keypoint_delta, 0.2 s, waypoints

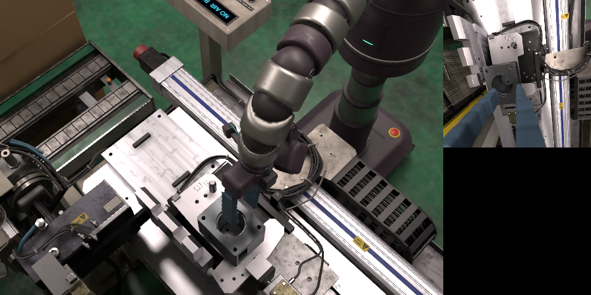R 29 1114 467, -7 100 -6, 72 9 69, 46. Camera 1365, -2 88 48, 100 3 0

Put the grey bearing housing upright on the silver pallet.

R501520511
